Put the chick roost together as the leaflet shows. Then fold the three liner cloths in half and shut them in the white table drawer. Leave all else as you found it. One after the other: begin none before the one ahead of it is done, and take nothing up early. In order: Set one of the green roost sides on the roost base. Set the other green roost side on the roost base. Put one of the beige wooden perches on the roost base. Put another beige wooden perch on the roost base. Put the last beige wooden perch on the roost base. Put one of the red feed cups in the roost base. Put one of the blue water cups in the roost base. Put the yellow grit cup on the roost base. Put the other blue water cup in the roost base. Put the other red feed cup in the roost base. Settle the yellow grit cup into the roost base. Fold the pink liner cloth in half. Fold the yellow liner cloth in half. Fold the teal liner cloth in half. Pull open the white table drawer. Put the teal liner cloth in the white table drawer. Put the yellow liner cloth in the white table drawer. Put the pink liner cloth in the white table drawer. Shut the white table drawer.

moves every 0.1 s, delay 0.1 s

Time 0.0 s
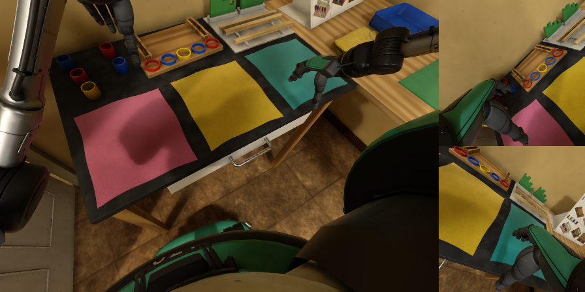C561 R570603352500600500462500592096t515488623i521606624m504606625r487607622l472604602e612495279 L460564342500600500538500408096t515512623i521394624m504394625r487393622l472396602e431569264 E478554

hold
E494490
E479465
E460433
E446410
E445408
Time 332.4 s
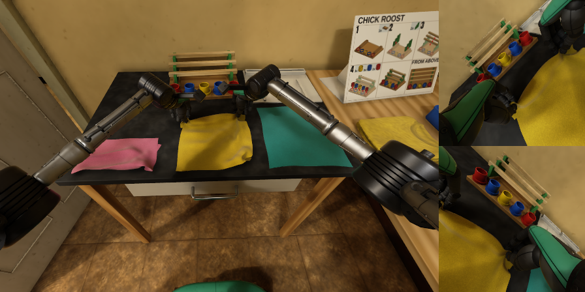C550 R520615383497600499478500597000t516543623i524554625m502549626r487546622l472549609e576569289 L473616373503600500488500401000t517452620i521440626m504447624r488449622l472447609e422573278 E497542

L500500500
R500500502t502521490i496489495m503493496r500503501l499502501 L500500502t501487494i499515495m500502499r499498500l500497501
R500499506t500502498i497502499m501507500r499514502l497512502 L500499506t499505500i499502498m500491501r499492501l498489502
R500499509t499480501i499518500m501524500r498528501l498524501 L500498510t498526504i499486500m500478502r500480501l498478501
R500499510t499471502i499519500m501531501r499529501l500525500 L500497512t498533504i499482499m500481501r500477500l501477499
R500499510t499472502i499519500m501522499r501518499l502517499 L500497512500500499500t499528503i500482500m500486500r501484499l502484499
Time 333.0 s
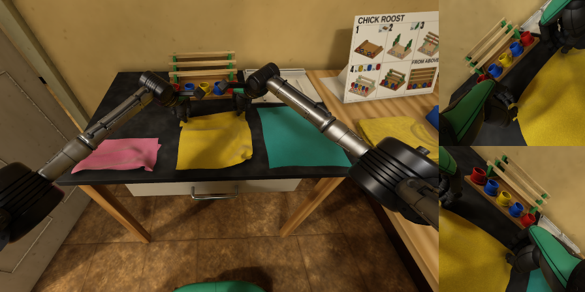C550 R520615385497600499478500597015t516534623i522564625m503564626r486567623l470566611e574568290 L473616376503600500488500401018t516466623i521434625m504433625r487435623l470431611e424572279 E497542

R499498509t500486500i499511500r502508498l501509499 L499497511t499513500m500491500r500491499l502491499
R499496509t500496500l502506499 L499496510t500504500r500495500
R499494508 L499493509
R500492507 L500491509m500499500r500498500
R500490507 L500491509
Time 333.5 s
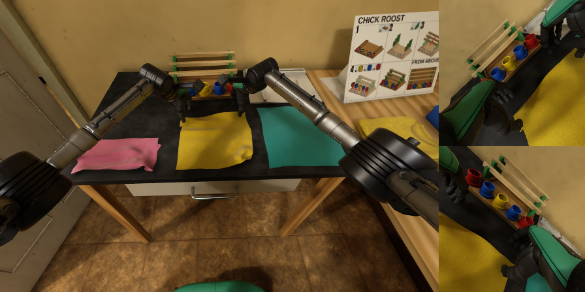C550 R520614390497600499478500597050t515514624i521579625m504579625r487580621l473582610e570566293 L473613382504600499488500401050t515486624i521420625m504421625r487421622l472418610e428570282 E497542

R500487504 L499487506
R500482498e507494502 L499483501
R501478493e513495500 L500478498e494492503
R501478491e512496499 L500477497
R501483493e508497499 L500481497
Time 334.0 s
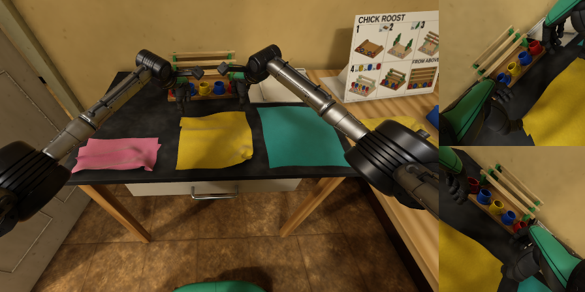C550 R520605390497600500478500597050t515514624i521579625m504579625r487580621l473582610e571562294 L473605383504600500488500401050t515486625i521420625m504421625r488420622l472418610e428566284 E497542

R500491497
hold
hold
hold
R503502482501501500500t500499500i500502500m500502500r500502500l500502500 L502502485501499501500t500499500i500501500m500501500r500501500l500501500
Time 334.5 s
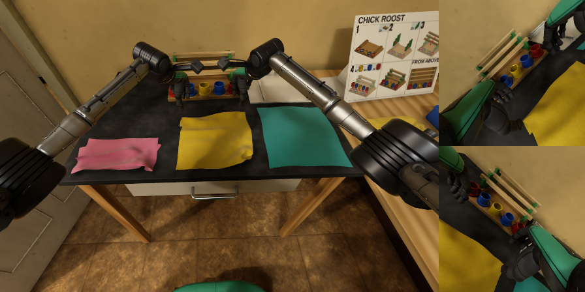C550 R520602389497600499478500597050t515514624i521579625m504579625r487580621l473582610e573562294 L473602383504600500488500401050t515486625i521420625m504421625r488420622l472418610e427564284 E497542

R506505465501502499500 L503505470501498503500
R508507455501502498500 L503507462501498503500
R507507456501502498500t500499500 L503507463501498503500
R507515459 L503515466
R506522464 L503521470
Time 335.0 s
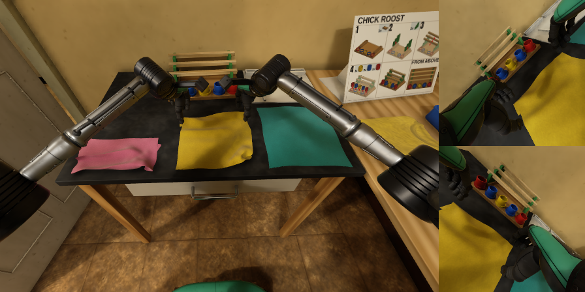C550 R523605371499600503481497598053t515513624i521581625m504581625r487581621l473584610e586568286 L474605368500600502491502400049t515485625i521421625m504421625r488421622l472419610e419571278 E497542

R504521477e514507487 L502520481
R501515490 L501514491
R500510498 L500510498
R500510499 L500510498
hold
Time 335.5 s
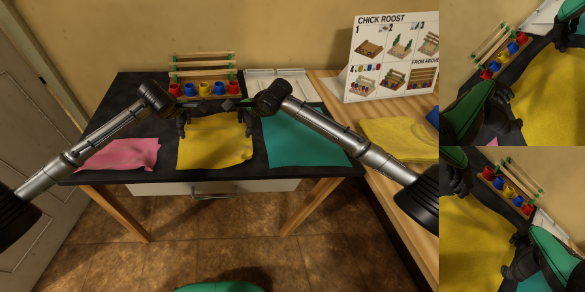C550 R524613363499600502481498598053t515513624i521581625m504581625r487581621l473584610e592572280 L475613361500600502491502400049t515485625i521421625m504421625r488421622l472419610e416575273 E497542

R500502499
L500499500
hold
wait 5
R500502500 L501502500
R500505500500500499500 L502505499
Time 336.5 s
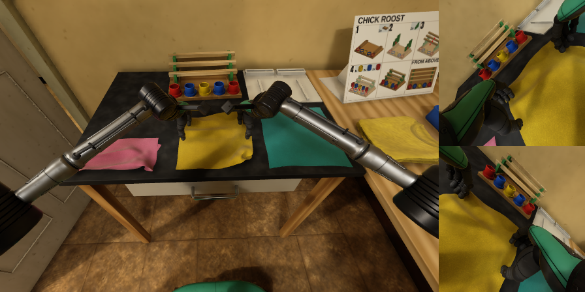C550 R524615363499600502481498598053t515513624i521581625m504581625r487581621l473584610e592573280 L475614361500600501491501400049t515485625i521421625m504421625r488421622l472419610e416576272 E497542

R500508500 L502508498
R500508501500500499500 L502509498
R500507501 L502508499
R500505500 L501505499
L501506499
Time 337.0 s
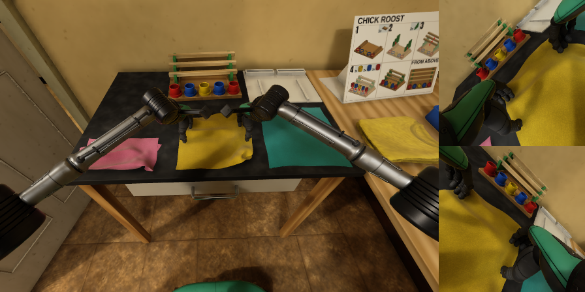C550 R524617364500600501481499598054t515512624i521581625m504581625r487581621l473584610e591574280 L476617361500600502491502400049t514485624i521421625m504421625r488421622l472419610e417577272 E497542

L500505500
R500504501
Lt502501500
L500504500
Rt501501500 Lt503501500
Lm500499500
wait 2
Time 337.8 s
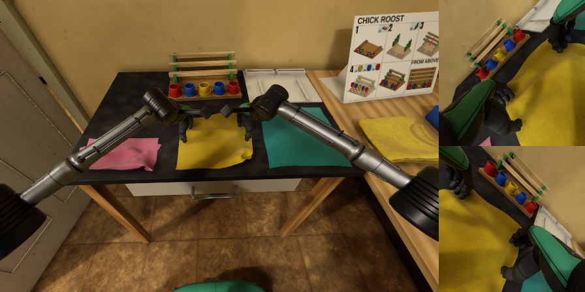C550 R524617364500600501481499598054t515512624i521581625m504581625r487581621l473584610e591574280 L476617361500600501491501400049t514485624i521421625m504421625r488421622l472419610e417577272 E497542

Rt500506500i500494500m500495500r500494500l500496500 Lt502495500i500505500m500505500r500506500l500504500
Rt500512500i500489500m500489500r500489500l500490500 Lt501489500i500511500m500511500r500511500l500510500
R501503500i500488500m500488500r500488500l500490500 Li500504500m500502500r500505500l500505500
Rt501507500i500499500m500499500r500496500l500495500 L500504500t503476496i500509499m500504499r500503500l500504500
Rt502520497i500494499m500498499r500497500l500496500 Lt504466491i500513497m500506498r500502500l500503500
Rt503531492i499488497m500495498r500497500l500496500 Li500514497m500508498r500504500l500504500
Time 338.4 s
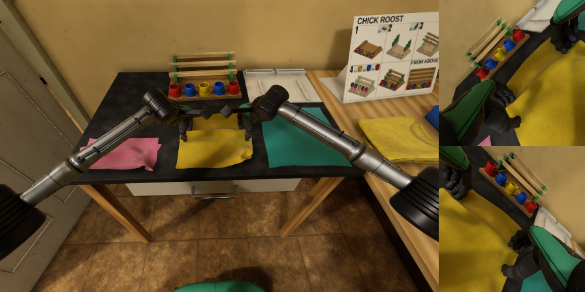C550 R524617364500600501481499598041t515515625i521571625m504572625r487570622l473574610e591574281 L476618361500600501491501400028t515472623i521431625m504428625r488429622l472427610e417577272 E497542

Rt503534491i499486496m500492498r500497500 Lt502483494i500512497m500509499r500506500l500506500
Rt502525492i500488497m500492498r500495500l500495500 Lt500497500i500507499r500506500l500506500
Rt500509498m500494500r500495500l500494500 Lt499503502i500504500m500503501r500506500l500506500
Rt500501501i500495500r500495500l500494500 Lt499505503i500503500r500505500l500505500
Rt499497502i500497500r500495500l500495500 Lt499506503i500502500r500504500l500504500
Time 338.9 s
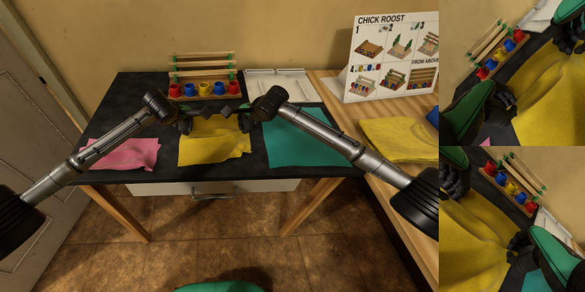C550 R524618364500600502481498598003t517544619i521560623m504565624r487564622l472566610e591574280 L476618361500600502491502400004t517457620i521438624m504437624r488438622l472436610e417577272 E497542

Rt500503500i499493499m501495499r500495500l500496500 Lt500499500i500504499m500503499r500503500
R500503500t501513495i499488496m501492498l500497500 L500503499t501487495i499509498m500506499l501502500
Rt501514494i499488496l500497500 L500504499t502481491i499512496m500508498
Rt501515493i500487495m500492497r500498500l500497500 Li499512496r500501500l500502500
Rm500492497r500498500 L499504499499500500500t502484492i500513495m501506498r500502500l500502500
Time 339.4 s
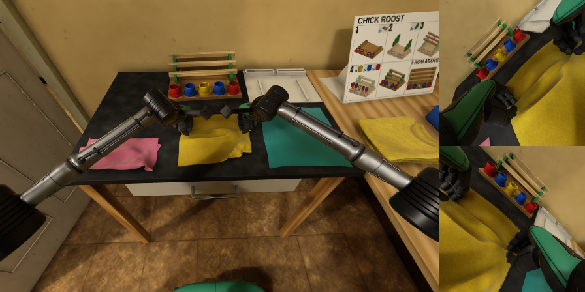C550 R524618364500600502481498598002t517543620i521559624m504562625r487558622l472560610e591574280 L476618361500600502491502400000t516456621i521441624m504441624r488441622l473439610e417577272 E497542

Rt501515493m500492497r500498500 Li500513496
Ri499486495m500492497r500498500l500499500 Lt502484493r500502500
Rt501516493l500499500 L500504498m500506498l500501500
Rm501492497 Lt502483492i499514495r500502500l500502500
Rr500499500l500499500 Lt502482492m500507498
Rt501517493i498485495m501491497 Li499515495
Rr500499500l500499500
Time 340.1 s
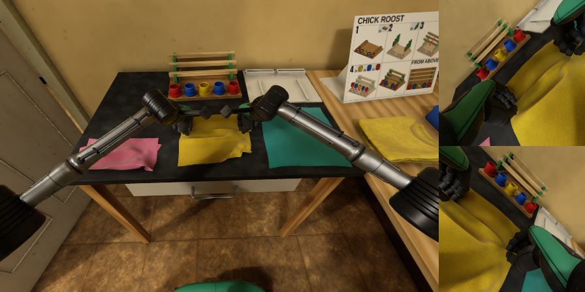C550 R524617364500600502481498598001t517544621i522558625m504560625r487555622l472557610e591574280 L476618361500600502491502400000t517455621i521440625m504442624r488445622l473443610e417577272 E497542

Rt501517492r500499500l501498500 Lt502482491m500507497r500501500l500501500
Rt501518491i499483494m500490496r500498500 Li499516494
Lr500501500
Rt502519491l500499499
Rr500499500
Ri498483493m500490496r500499500l500499500
hold
Rt502520491
Rr500499500l500499500 L500504498
R503502499i500482493 L500501498498500500500
R503499499498501499500m502489495 L500498498497500501500t502481491m501508497
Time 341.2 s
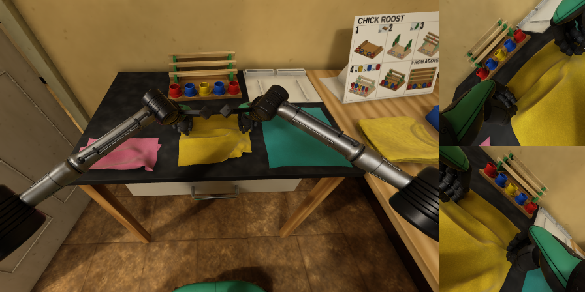C550 R524617364500600502480498598000t516544621i520558626m503559626r487552622l473554609e591574280 L476618361500600502491502400000t517455621i522440625m504442624r488446622l472444610e417577272 E497542

R503496499t502520490 L500494499497500501500
R502493498r500499500l500499500 L500491500r500501500l500501500
R501488499t501521490 L499486500499500500500i498516494
R500482500 L500481500
R500479500i497483493 L500478501i499517494
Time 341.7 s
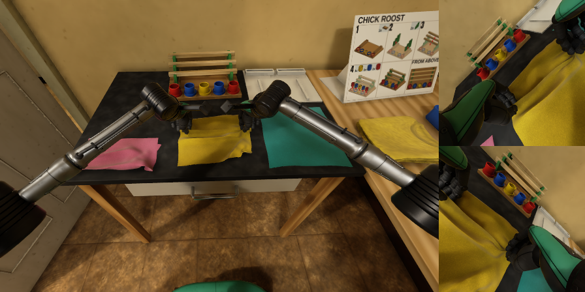C550 R525614363501600500481500598000t517544621i522557626m505555625r487550622l472552609e591573280 L475614360500600499491499400000t516455621i521441625m504442625r488447622l472445610e417576273 E497542

R500478501 L500479502
R500477502499500500500i498482493 L500477502t502480490m500508497
R499474503m500493497 L500474503r500501500l500501500
R500473504t502520490 L499473503
R500473503r500499500l500499500 L499473504t502479490
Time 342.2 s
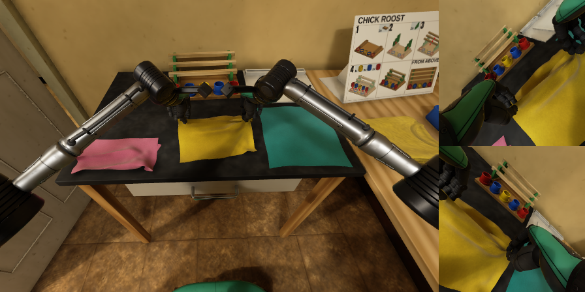C550 R525602364501600500481500598000t517545622i520557626m505555624r487550622l472552609e591569283 L475602361500600499491499400000t516456622i522441625m504443625r488447622l472445610e417572276 E497542

R500472504t502521490m500493497 L500473504
R499472504 L500472505
R499473504i500481492 L500472504i498517493m500508496
R499474504m501492497e497487508 L500473504
R499477504 L500476504
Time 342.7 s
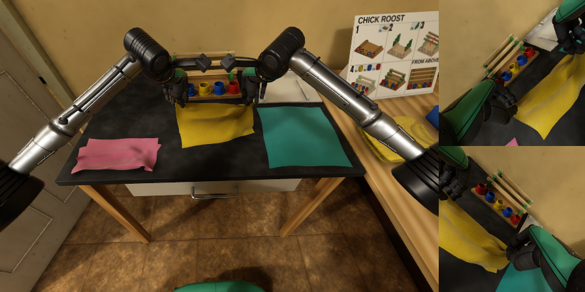C550 R524588366501600500481501598000t517545622i521557626m504554625r487549622l472551609e589564287 L475588363500600499491499400000t516455622i521441626m504443625r488448622l472446610e418567280 E497542

R500480503i496486494r500499500l500499500 L500481503
R500488502 L499489502
Rt501518491m500492496
Ri499482492 L500499500
hold
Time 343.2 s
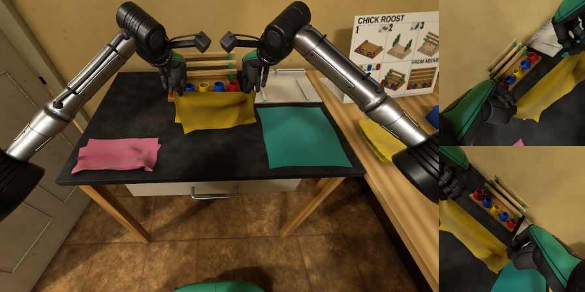C550 R524581367500600499481501598000t517549621i520555626m504554625r487548622l472550609e588560289 L475581365500600499491499400000t515455622i519441625m503443625r488448622l472446610e420564282 E497542

hold
Rr500499500
hold
hold
hold
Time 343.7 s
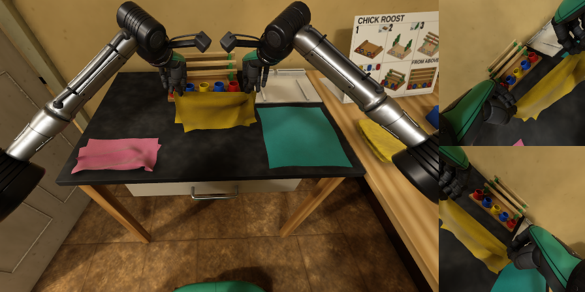C550 R524581367501600499481501598000t516549621i519555626m503554625r487548622l472550609e588560289 L475580365500600499491499400000t515455622i519441625m503443625r488448622l472446610e420564282 E497542

hold
hold
hold
hold
hold
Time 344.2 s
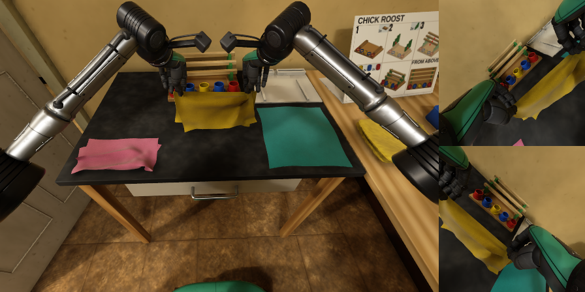C550 R524581367501600499481501598000t516549621i519555626m503554625r487547622l472550609e588560289 L475581365500600499491499400000t515455622i519441625m503443625r488448622l472446610e420564282 E497542

hold
hold
hold
hold
hold
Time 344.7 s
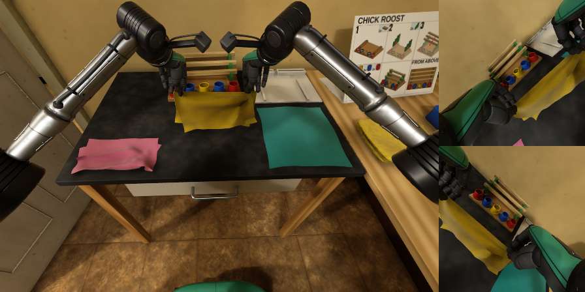C550 R524581367501600499481501598000t516549621i519555626m503554625r487547622l472550609e588560289 L475581365500600499491499400000t515455622i519441625m503443625r488448622l472446610e420564282 E497542

hold
hold
hold
hold
hold
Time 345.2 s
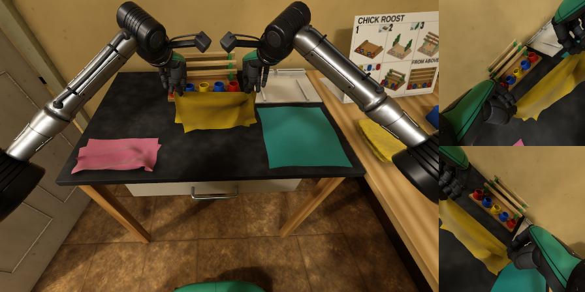C550 R524581367501600499481501598000t516549621i519555626m503554625r487547622l472550609e588560289 L475581365500600499491499400000t515455622i519441625m503443625r488448622l472446610e420564282 E497542

hold
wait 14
R500499497 L500499497501500500500e495498499
R500498494501500500500 L500498494
R500498491 L500497490501500500500
R500498490 L501497487
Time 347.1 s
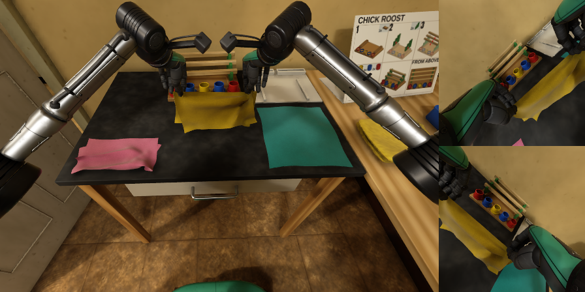C550 R524580366501600500481500598000t516549621i519555626m503554625r487547622l472550609e589561289 L475580364500600500491500400000t515455622i519441625m503443625r488448622l472446610e418563282 E497542

R500498488 L501496484
R500498486 L501495482
R500498484 L501495480
R501498484 L501495480
R501498484 L501496480
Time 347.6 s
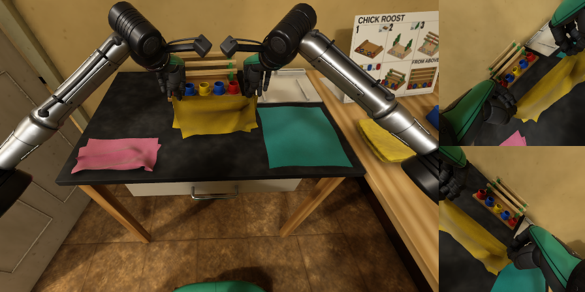C550 R524580360500600501481500598000t516549621i519555626m503554625r487547622l472550609e592562287 L476578355500600500491500400000t515455622i519441625m503443625r488448622l472446610e415565279 E497542

R500499484 L501498480
R500500484 L501500480
R500500484 L500500481
R501500484 L501499481
R501499484 L501499480
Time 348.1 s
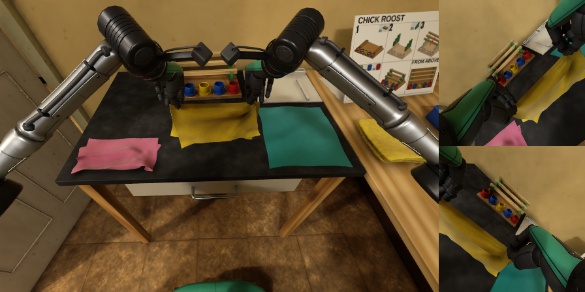C550 R524579352500600501481499598000t516549621i519555626m503554625r487547622l472550609e595563284 L476577345500600500491500400000t515455622i519441625m503443625r488448622l472446610e412567276 E497542

R501499484 L501500480
R501499484 L501500480
R501500484e508498495 L501500480
R501500485 L501499481
R501500487 L501500483
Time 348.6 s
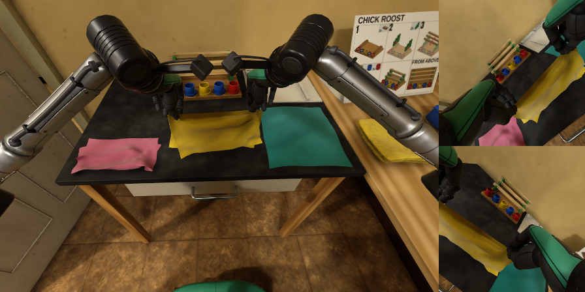C550 R525579343500600501481500598000t516549621i519555626m503554625r487547622l472550609e599564281 L477577335500600500491500400000t515455622i519441625m503443625r488448622l472446610e409568273 E497542

R500500489 L501500486
R500500491 L500500489
R500500494 L500499492
hold
R501499499
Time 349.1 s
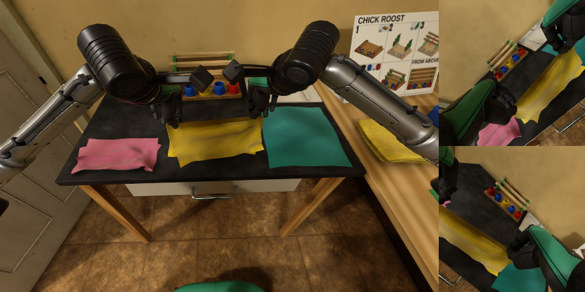C550 R525579338500600501481500598000t516549621i519555626m503554625r487547622l472550609e601564279 L477577328500600500491500400000t515455622i519441625m503443625r488448622l472446610e407570271 E497542

hold
hold
R500500500
hold
hold
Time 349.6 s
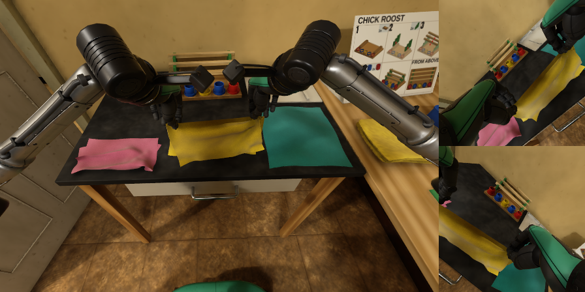C550 R525579338500600500481500598000t516549621i519555626m503554625r487547622l472550609e601564279 L478577328500600500491500400000t515455622i519441625m503443625r488448622l472446610e407569271 E497542

hold
hold
hold
hold
hold
hold
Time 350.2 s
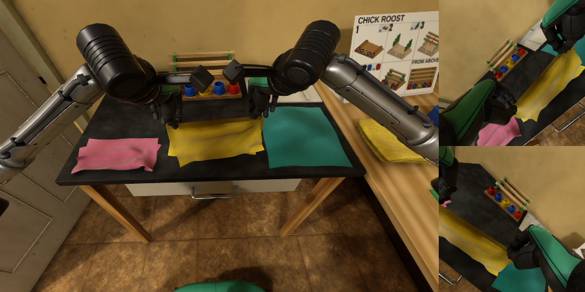C550 R525579338500600500481500598000t516549621i519555626m503554625r487547622l472550609e601564279 L478577328500600500491500400000t515455622i519441625m503443625r488448622l472446610e408569271 E497542

hold
R500506499 L500507499
R500513500499500501500 L500515499
R500518502 L500521502
R500518504499500500500 L499523506499500500500e496504493
R499519506498500500500 L499524510498500499500e498503495
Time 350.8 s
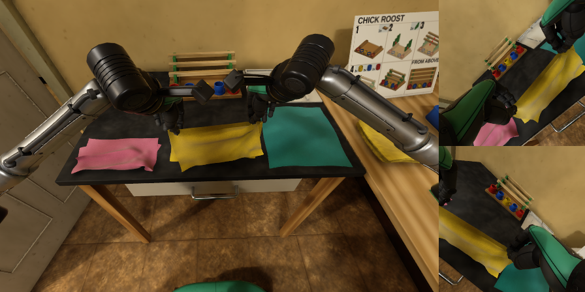C550 R525585339500600499481501598000t516549621i519555626m503554625r487547622l472550609e601565278 L478584329500600500491500400000t515455622i519441625m503443625r488448622l472446610e407571269 E497542

R499518509498500500500 L499524514498500499500
R500519512498500500500 L499523518498500500500
R500519513 L499521522498500500500
R499520514498500500500 L499519524
R499519515 L498519525499500500500
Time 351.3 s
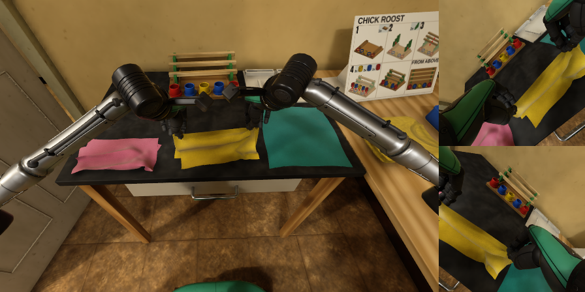C550 R525595344500600496481504598000t516549621i519555626m503554625r487547622l472550609e600568278 L477596338500600495491495400000t515455622i519441625m503443625r488448622l472446610e408573268 E497542

R499520517498500500500 L499520526499500500500
R499521518 L499520527498500500500
R499522518499500500500 L499519526
R500522518499501500500 L499519526499500499500
R500521517498501500500 L500519524499500499500
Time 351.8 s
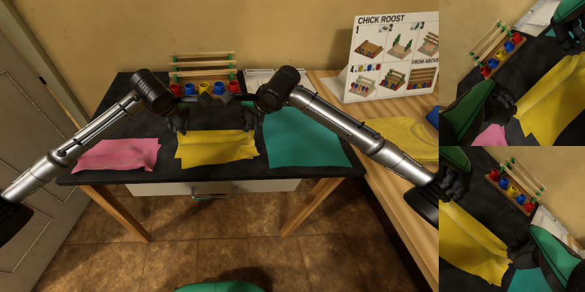C550 R524606353500600492481508598000t516549621i519555626m503554625r487547622l472550609e595571279 L476606351500600492491492401000t515455622i519441625m503443625r488448622l472446610e413575272 E497542

R500518516 L499518521499500500500
R499516514499500500500 L499515517499500500500
R499513511499500500500 L499512514499500500500
R499509507498500500500 L500508510499500500500
R500505505 L500505506499500500500
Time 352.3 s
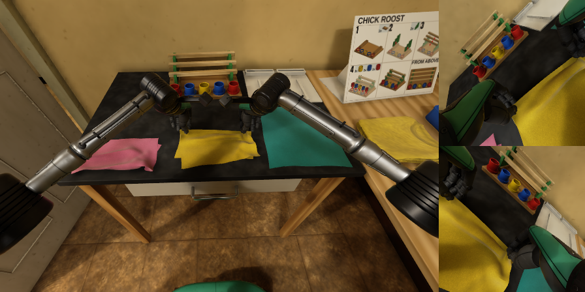C550 R524614360500599489482511598000t516549621i519555626m503554625r487547622l472550609e589572282 L476615360500599489491489401000t515455622i519441625m503443625r488448622l472446610e419575275 E497542

R500503502499500500500 L500502503499500500500
hold
hold
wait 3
R501501502501500499500 L500499502501499500500
R501500504t502511494i501486494m501497497r499505501l499504501 L500497503t502486493i501512495m501504497r500496500l499497500
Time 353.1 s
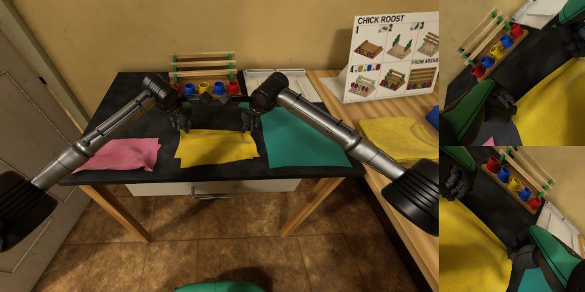C550 R524615361500599487482512597000t516549621i519555626m503554625r487547622l472550609e588572283 L476615361501599488491488401000t515455622i519441625m503443625r488448622l472446610e421574276 E497542

R500499505502500500500t500490502i502505500m501511501r499514501l497515502 L500497504502500500500t500506500i501497499m501491500r499485501l498486501
R500497505502500500500t499472504i501520500m501520500r498529500l499528501 L500497504t499527503i501484500m501482500r500475501l499477501
R500496505502499500500t499465504i501524500m501524500r499529500 L500497503502500500500t499532503i500482500r500476499l500480500
R499495505503499500500t499473502i501518500r501518499l502513499 L500495503503500500500i500482501m500486501
R500491507505500500500t500487500i501508499m500508500r502507499l502507498 L500491500505500500500t500511500i500491500m500492500r500494499l502492498
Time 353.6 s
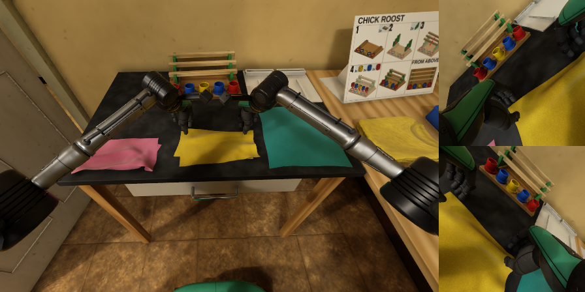C550 R524614363501599490481510598031t515526624i520572626m504572625r485574622l470575611e587572283 L476614363501600490491490401033t515476624i521428625m504428625r487425623l471425611e421574277 E497542

R501485507506500500500l501505499e505494502 L500486497507500500500t500503500
R502482504505500500500t500499500l501504499 L500487494508500500500e488500494
R503484499504500500500 L500492493506500501500l500499500
R504485497 L501495493505500500500
R504486497502500501500 L501496493504500500500
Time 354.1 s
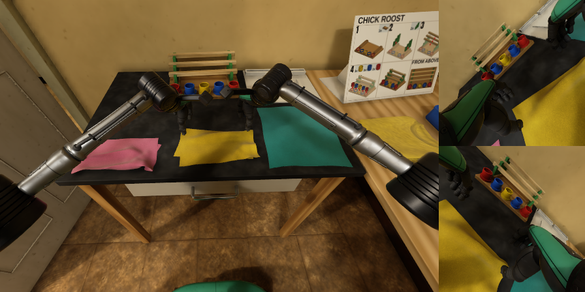C550 R524607366501600498481502598052t515513624i521580625m504580625r487581622l472583609e590570283 L476609362500600501491501400052t515487625i521419625m504420625r487419622l473417609e417574274 E497542

R502490498 L501497496503500500500
hold
R500500500
hold
hold
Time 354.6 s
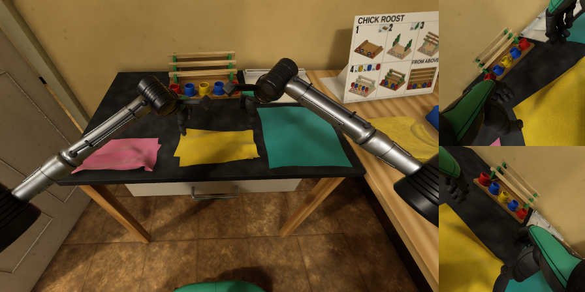C550 R525604365500600500481500598052t515513624i521580625m504580625r487581622l473583609e591569283 L476608361500600506491506401052t515487625i521419625m504420625r487419622l472417609e415575273 E497542

L500499499
L501502498501500500500
L504508497503500501500
L505512497504500501500
L506512497504500500500
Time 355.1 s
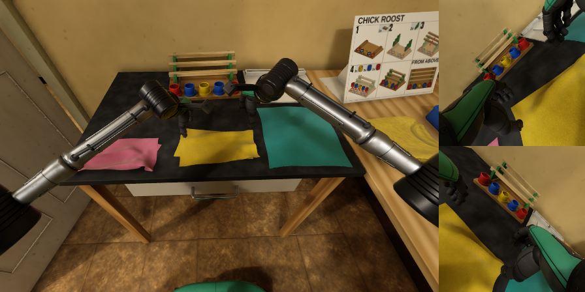C550 R525604365500600500481500598052t515513624i521580625m504580625r487581622l473583609e591569283 L477610360499600508491508401052t515487625i521419625m504420625r487419622l472417609e415576272 E497542

L504510498503500500500
L502507499
L500505499
L500505499
L500504500
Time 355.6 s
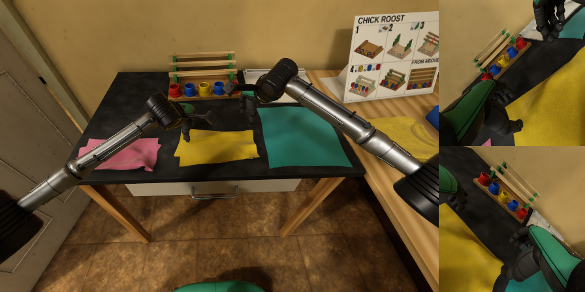C550 R525604365500600500481500598052t515513624i521580625m504580625r487581622l473583609e591569283 L478614360499599512491511401052t515487625i521419625m504420625r487419622l472417609e416578270 E497542

hold
L500501500
L500501500
L500501500
hold
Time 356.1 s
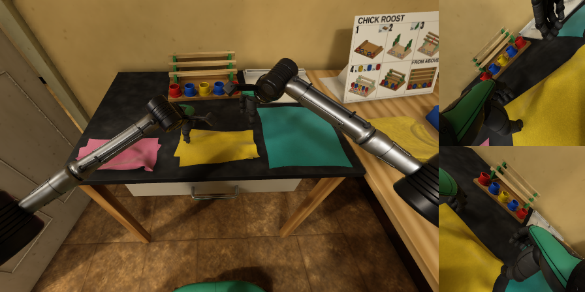C550 R525604365500600500481500598052t515513624i521580625m504580625r487581622l473583609e591569283 L478616360499599511491511401052t515487625i521419625m504420625r487419622l472417609e416579270 E497542

L500501500
hold
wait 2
L499500501
L499500502
L498500505
